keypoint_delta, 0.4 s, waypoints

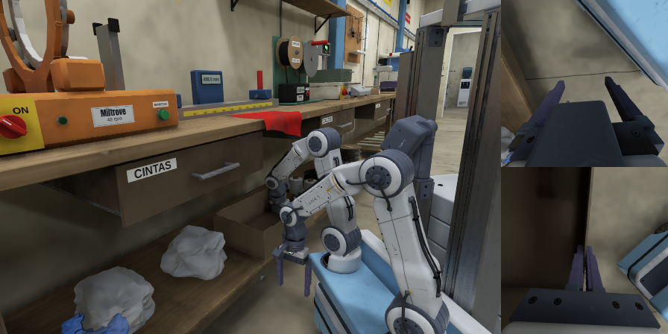R 133 597 1202, 19 95 24, 78 0 -63, 4. L 112 596 774, 0 100 0, 81 0 -58, 80. Camera 707, -1 26 96, 100 3 0

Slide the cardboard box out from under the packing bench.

R526500454499500500499500500
